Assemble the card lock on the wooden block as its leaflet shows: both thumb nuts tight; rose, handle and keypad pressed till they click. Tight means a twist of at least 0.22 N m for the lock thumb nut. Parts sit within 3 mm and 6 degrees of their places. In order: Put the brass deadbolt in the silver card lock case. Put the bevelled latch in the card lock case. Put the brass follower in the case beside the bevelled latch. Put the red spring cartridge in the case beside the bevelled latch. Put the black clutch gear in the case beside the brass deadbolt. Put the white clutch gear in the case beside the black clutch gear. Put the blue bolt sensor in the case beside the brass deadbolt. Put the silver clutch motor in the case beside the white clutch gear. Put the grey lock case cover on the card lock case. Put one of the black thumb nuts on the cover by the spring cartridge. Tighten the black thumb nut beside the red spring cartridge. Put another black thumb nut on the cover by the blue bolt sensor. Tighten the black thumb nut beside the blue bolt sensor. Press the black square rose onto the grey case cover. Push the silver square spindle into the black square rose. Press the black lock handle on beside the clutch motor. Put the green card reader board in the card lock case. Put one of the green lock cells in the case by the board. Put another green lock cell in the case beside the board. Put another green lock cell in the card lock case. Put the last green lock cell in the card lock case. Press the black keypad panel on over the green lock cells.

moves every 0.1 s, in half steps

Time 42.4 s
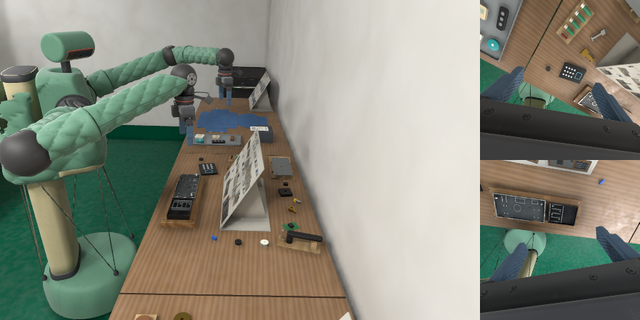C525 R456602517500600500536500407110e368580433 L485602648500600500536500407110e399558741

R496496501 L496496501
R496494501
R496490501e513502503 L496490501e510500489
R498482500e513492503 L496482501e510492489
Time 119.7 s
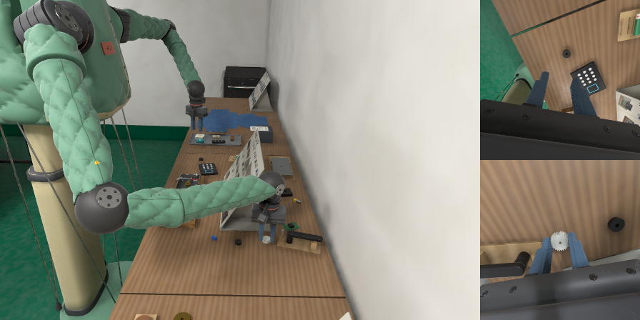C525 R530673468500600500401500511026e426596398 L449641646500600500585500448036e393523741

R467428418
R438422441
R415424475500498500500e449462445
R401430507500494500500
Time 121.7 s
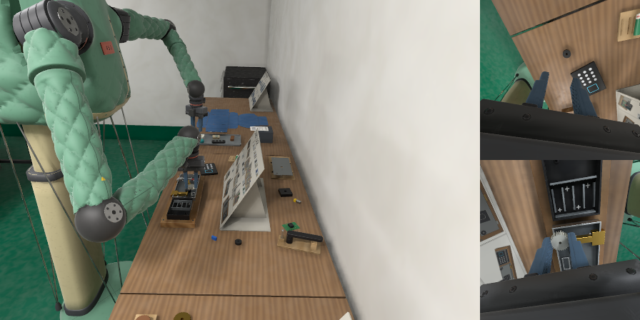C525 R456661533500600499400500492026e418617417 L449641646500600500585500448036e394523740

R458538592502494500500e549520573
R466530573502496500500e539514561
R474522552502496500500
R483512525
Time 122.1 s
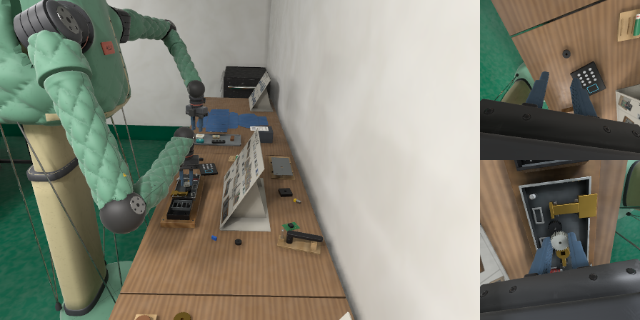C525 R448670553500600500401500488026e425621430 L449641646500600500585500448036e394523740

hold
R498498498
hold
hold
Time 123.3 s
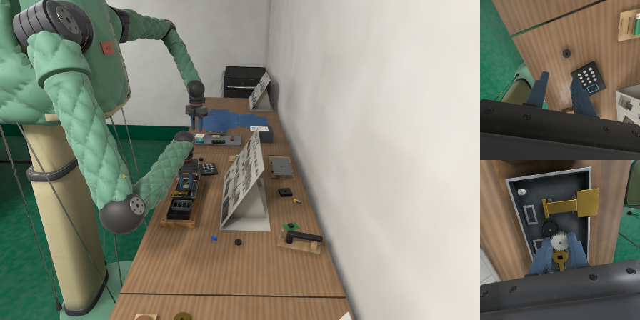C525 R447675554499600499401499489026e423623431 L449641646500600500585500448036e394523740

hold
hold
R498498498500500498515
R498498498500500498507
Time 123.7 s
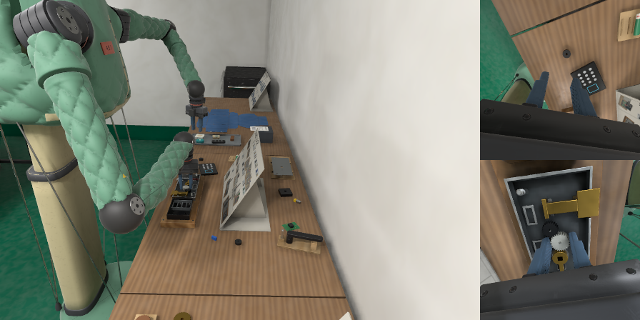C525 R447675554500600499401500489029e423623431 L449641646500600500585500448036e394523740

hold
R498498500
hold
hold
R498484498 L503494476
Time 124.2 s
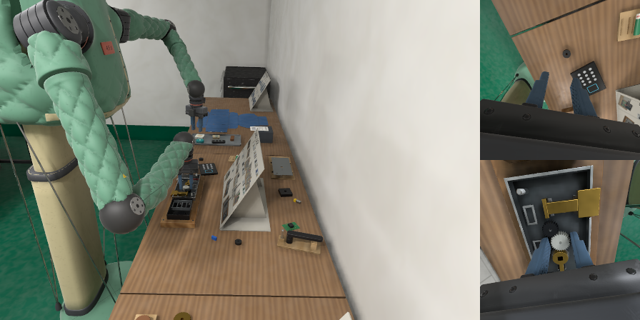C525 R447675554500600499401500489033e423623431 L449641646500600500585500448036e394523740

R498458498 L512488437
R499444484e543466486 L521484402e619520466
R502446458e544452460 L527484383e642524452
R502452425 L530482377e642528442
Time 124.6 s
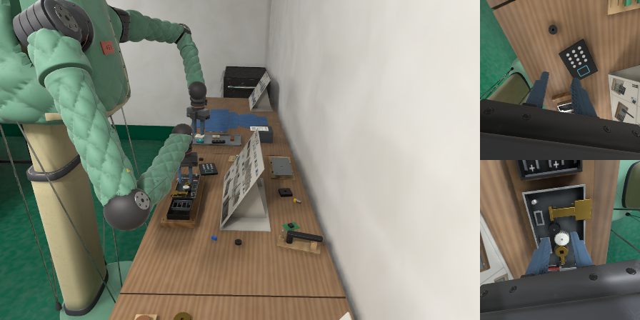C525 R448664548500600499401500489033e429616426 L454638625500600500585500448036e417527733

R499456402 L527482381e631530436
R497456389500490500507 L524480378e633526424
R497462387500474500500 L523482380
R500466386500464502500 L529484381
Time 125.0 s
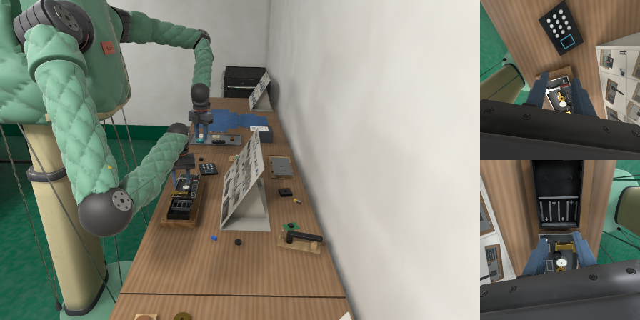C525 R448657527501600500402501479040e425603404 L460635601500600500585500448036e445534717

R501470388500462502500 L531488384500502500500e615526402
R502470384500462500500 L533488382e613520392
R502472382500462500500 L535490381e603518392
R502472382500460502500 L535490381
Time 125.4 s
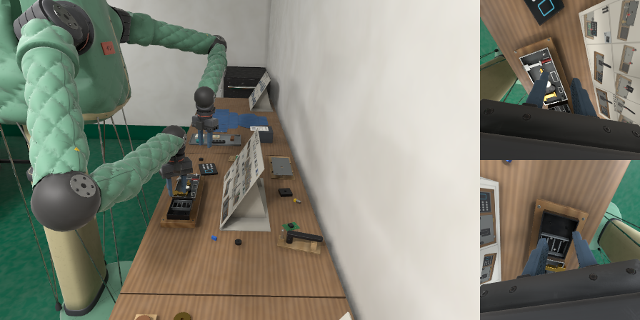C525 R448650499500600500414500449040e418581381 L468633573500600501585501447036e468539694

R501470388500460502500 L535492384
R501466388500462500500 L537494385
R501464392500462500500 L540498388e564514390
R500466394498462500500 L542500388
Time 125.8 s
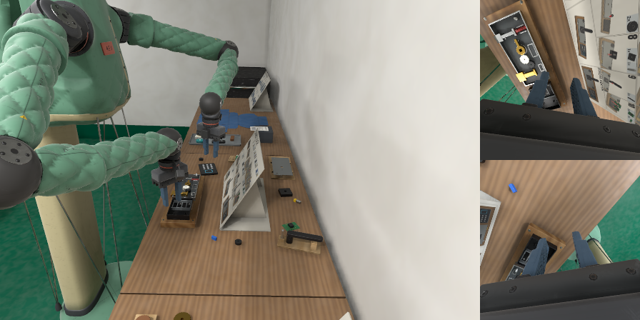C525 R449643474500600500433500426040e404557364 L477632546499600501585501447036e484543670

R500474404498466500500 L544500390
R501482419500474500500 L544504390
R500490439500486500500 L542508390
R499494463 L542514390
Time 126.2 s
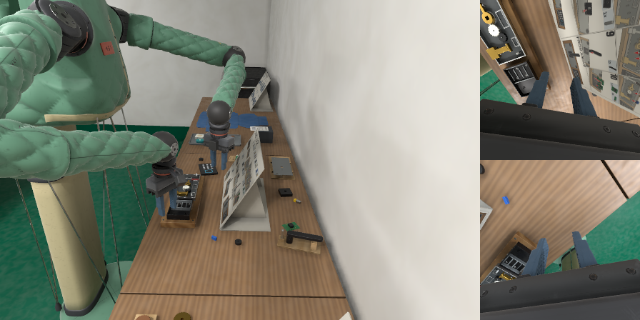C525 R449640458500600500446500416040e392540356 L486634521499600501585501447036e493547646

R499496485 L542518390
R498498500 L539522392e519520383
L535530391
L524546397
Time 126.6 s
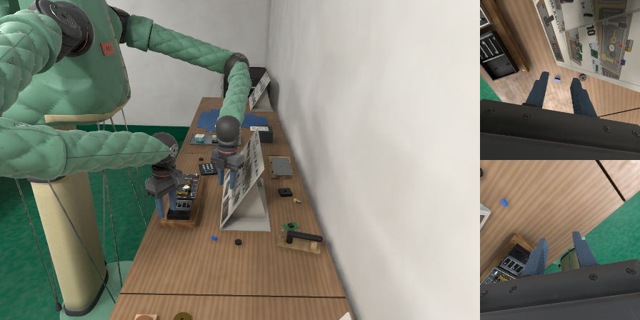C525 R449640457500600500446500416040e390539356 L494641496499600501585501447036e497552621

L510564406
L495582422
L478594445
L464600466
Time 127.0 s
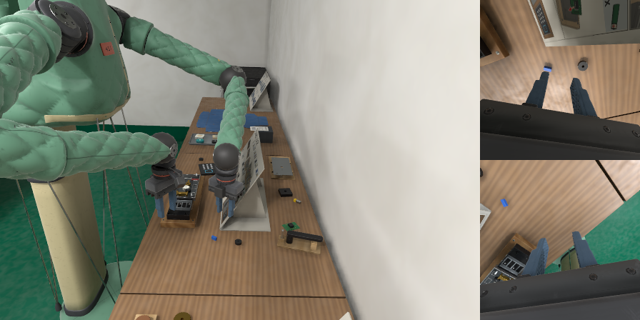C525 R449640457500600500446500416040e391539356 L492660480499600501585501447036e493563602

L458600486
L464584497
L469566502
L481536502
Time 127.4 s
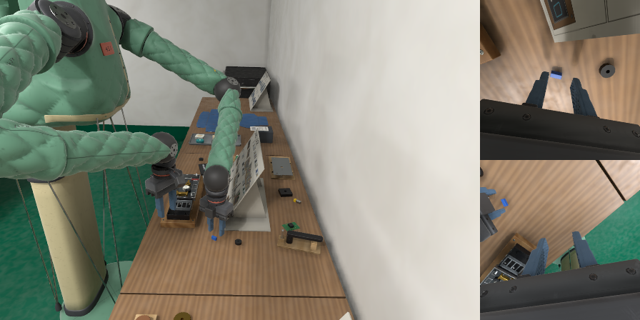C525 R449640457500600500446500416040e391539356 L485675479500600501585501447036e488574597

L491516502
hold
L498496502
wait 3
R497498506 L497496506
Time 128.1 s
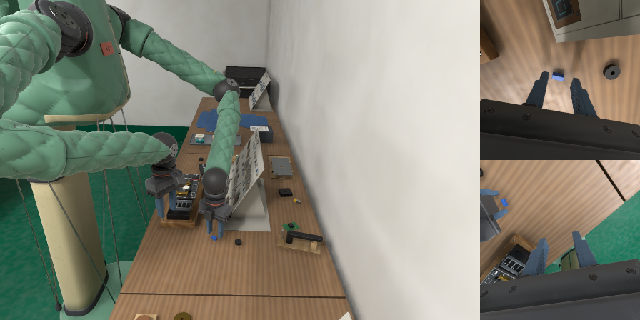C525 R449640457500600500446500416040e391539356 L484678479500600500585500447036e487575596

hold
hold
R497496504
hold
hold
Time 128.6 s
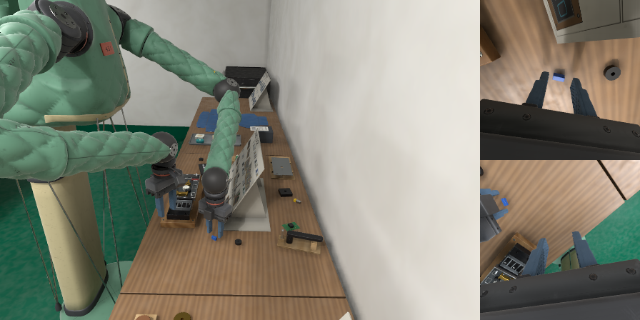C525 R449640458500600500446500416040e391539356 L484678479500600500585500447036e487575597

L496508501
L494522501
L494520499500502500500
L494508499
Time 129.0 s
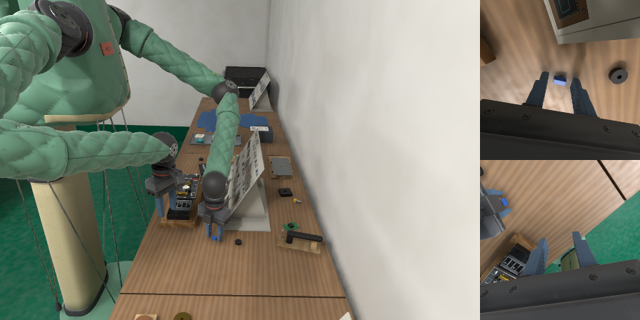C525 R449640458500600500446500416040e391539356 L484682479500600501584501446036e486577596

hold
hold
L500496502498500500464
hold
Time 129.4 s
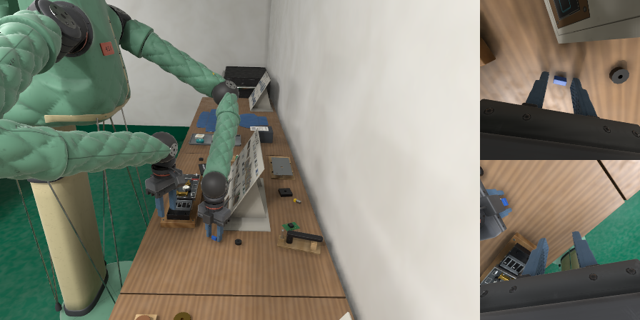C525 R449640458500600500446500416040e391539356 L484682479500600500584500446036e486577596

hold
hold
R498498502
hold
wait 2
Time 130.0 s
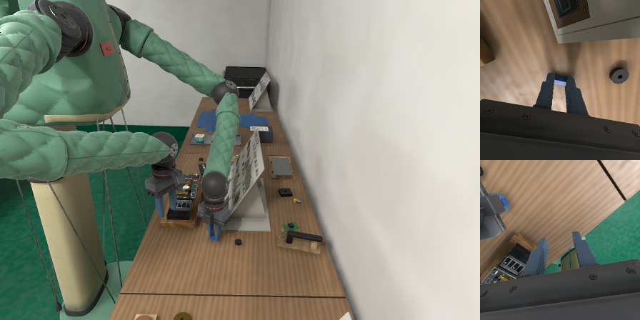C525 R449640457500600500446500416040e391539356 L484682479500600500584500446019e486577596

L498484502
L497468506
L497450524
L495442548
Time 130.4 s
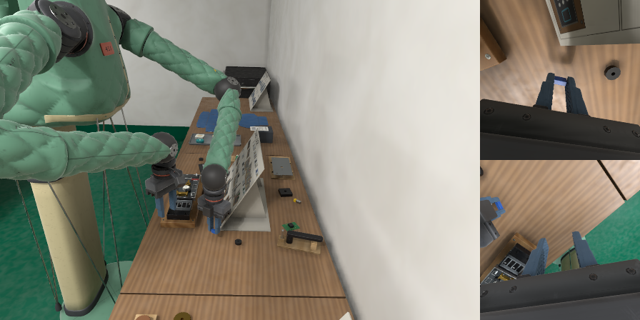C525 R449640457500600500446500416040e391540356 L483676481500600500584500446019e488574599

L491444578
L484454603502504500500
L478464616502520500500
L467476616502540500500
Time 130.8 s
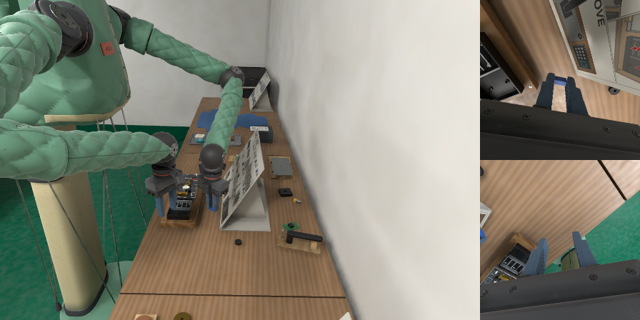C525 R449640458500600500446500416040e391540356 L480665504500600500578500438019e492566619

L460484614500556500500
L451490615500566502500
L443496607502568502500
L433502605502568500500e501454557
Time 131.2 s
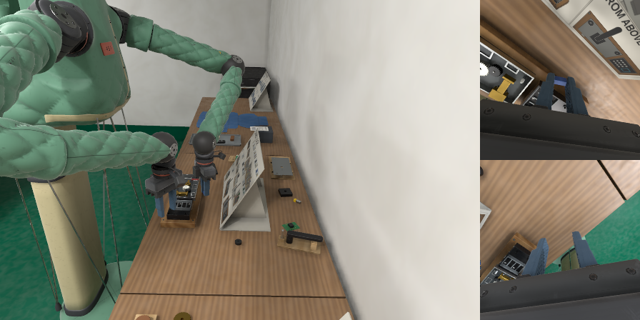C525 R449640457500600500445500416040e391539356 L469664528500600500540500408019e492556638

L432512591502562500500
L437520575502556500500
L447524555502544500500
L465522534500526500500
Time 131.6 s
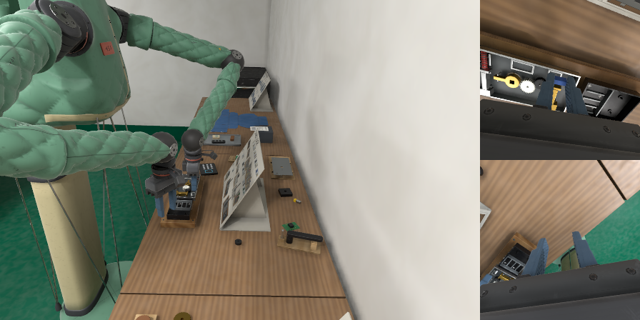C525 R449640458500600500446500416040e391539356 L458668542500600500504500400019e492551646

L480514517500514500500
hold
hold
hold
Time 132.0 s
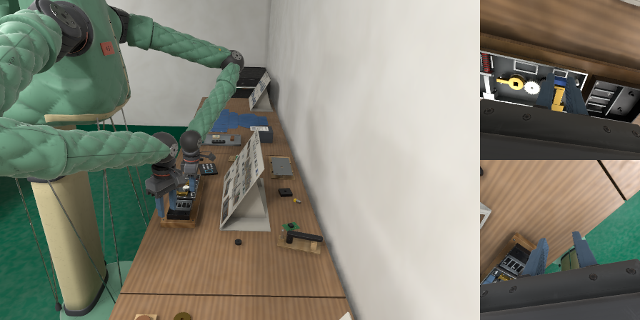C525 R449640457500600500446500416040e391539356 L456670543500600500500500400019e491552646

L499510504509500485500
L501520504516500472500
L500518502510500478500
L498514500504500489500
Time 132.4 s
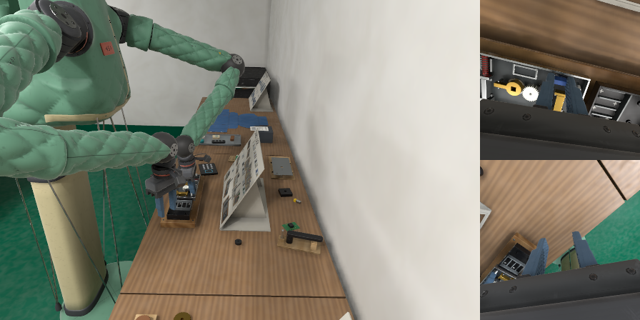C525 R449640457500600500446500416040e391539356 L457673544514599507501507400019e492555639

L494510499
L492504498500500502500
L494502499493500513500
L496502501487500524500
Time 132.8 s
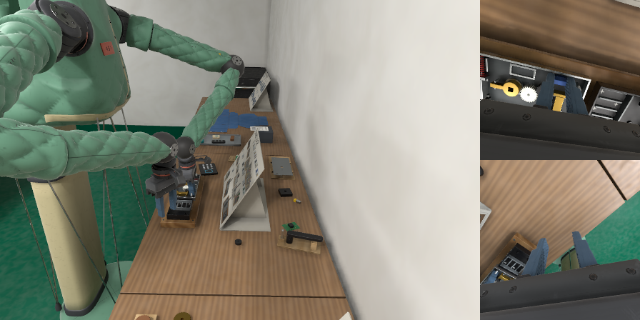C525 R449640458500600500446500416040e391539356 L456675543509599505501505400019e492556640

L497502504488500522500
L499502504491500515500
hold
hold
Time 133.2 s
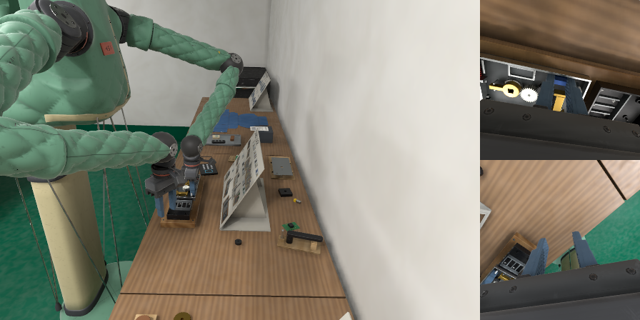C525 R449640458500600500445500416040e391539356 L456675543500600500500500400019e491555645

hold
hold
L500500502498500500515
L500500502498500500507
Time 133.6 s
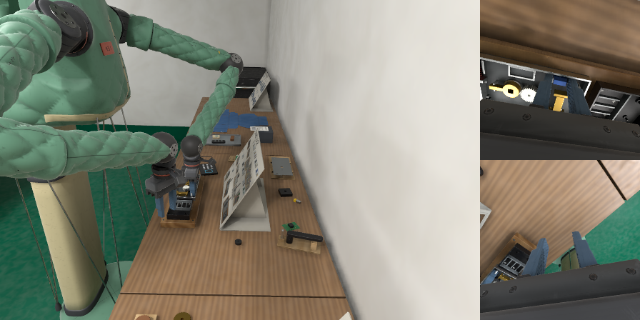C525 R449640457500600500446500416040e391539356 L457675544500600500500500400034e490555646

hold
L498498502500500500500
hold
hold
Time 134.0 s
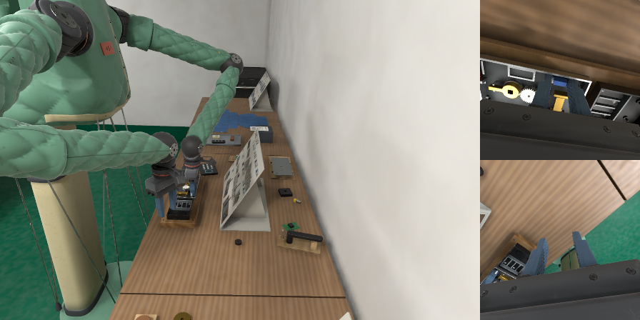C525 R449640457500600500446500416040e391539356 L457675544500600500500500400026e490555646

L498494502
L498482502
L498468502
L498460502e511470498
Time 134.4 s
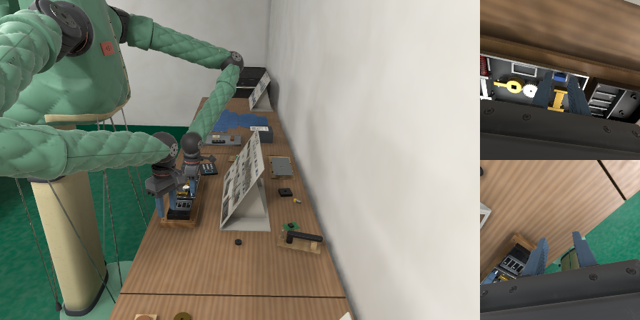C525 R449640458500600500446500416040e391539356 L456671543500600500500500400026e491553646

L502458502
L516442501
L533426498
L556412497
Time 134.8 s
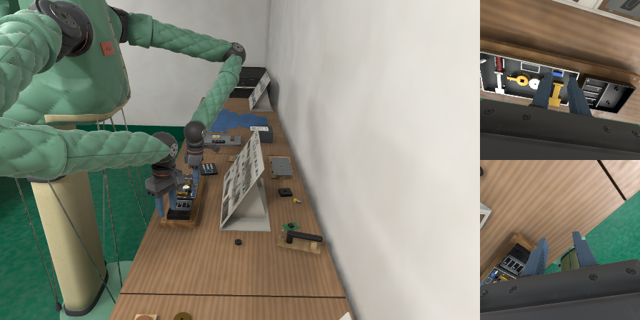C525 R449640457500600500446500416040e391539356 L461660543500600500500500400026e493543648

L570406497500498500500
L576408496500492500500
L580408495500486500500e506426509
L582410496500480500500
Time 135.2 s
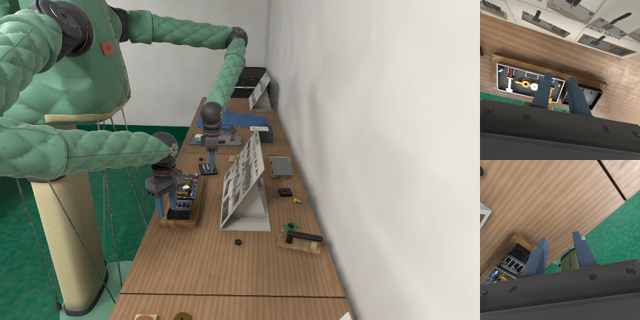C525 R449640458500600500446500416040e391539356 L480637541500600500508500400026e495526652

L584412496500474500524
L588418497500472500500
L590420497500472500500
L596424496500472500500e503460496
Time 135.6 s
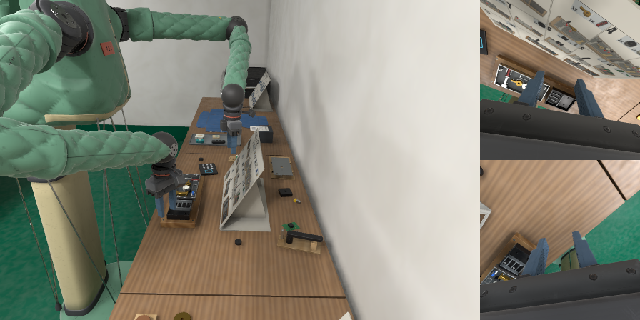C525 R449640458500600500446500416040e391539356 L500620540500600500529500404050e494515656

Re506502501 L600430497500472500500e504464491
L602444499500472500500e505480487
L608458501500472500500e508492481
Re507504503 L615478504500472498500e512504472
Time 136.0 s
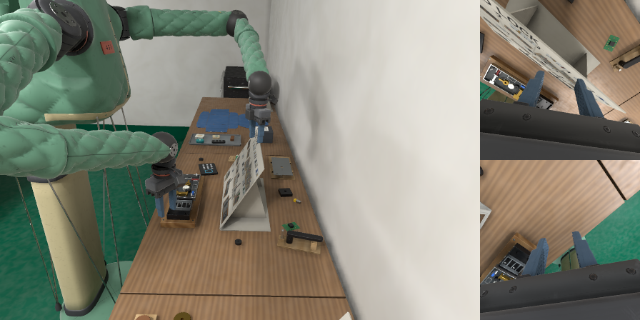C525 R449640457500600500446500416040e391538356 L520610539499600500546500411050e494509655

L615508506500472498500e513518466
L604544508500472498500
L594560508500472498500
L577588511500472498500
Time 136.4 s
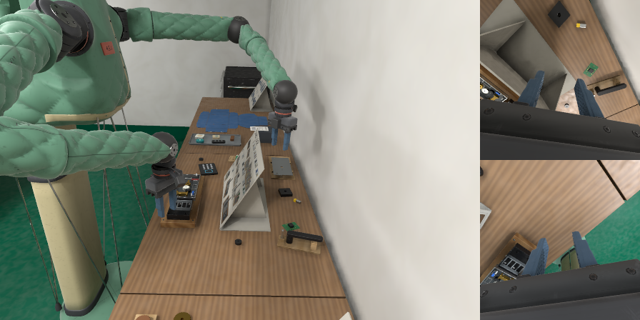C525 R449640457500600500446500416040e391539356 L546619540499600500566501425050e497515648

L565598513500474498500
L557606513500480498500
L549612511500490498500
L542614512500496498500e503582442
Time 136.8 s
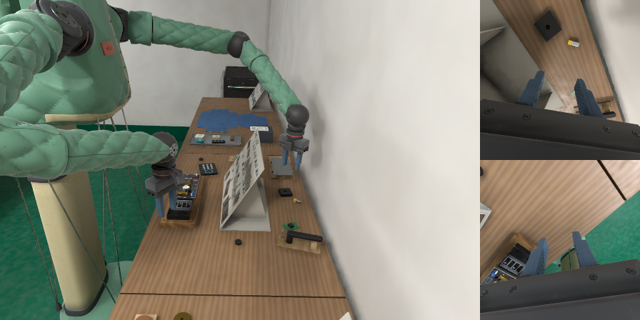C525 R449640458500600500446500416040e391539356 L559643542498600501575502434050e498530640

L539614512e500582439
L535610511
L528602512
L521588508
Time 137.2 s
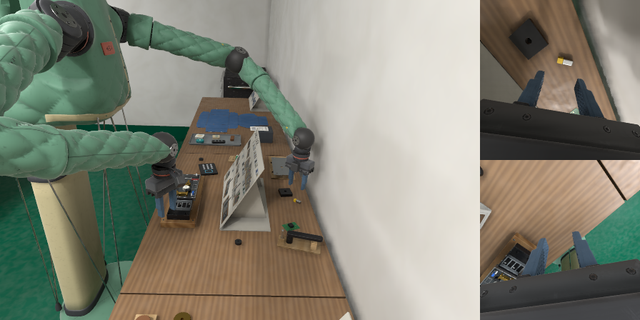C525 R449640457500600500446500416040e391539356 L567666544498600500575501434050e497546630

L515574507
L511558506
L507544505
L502522502
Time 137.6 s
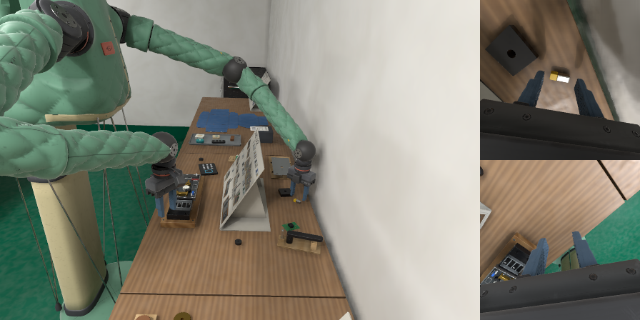C525 R449640458500600500446500416040e391539356 L570678545499600500575501434050e495556624

hold
L497498504
hold
hold
hold
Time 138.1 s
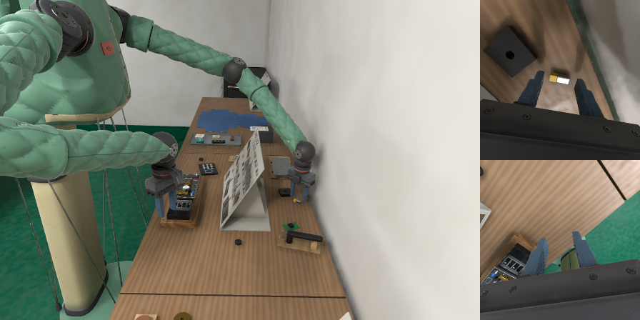C525 R449640458500600500446500416040e391539356 L570678545499600500575501434050e495557623

L496502499498496498500
L494508497498494498500
L494512497
L496512499
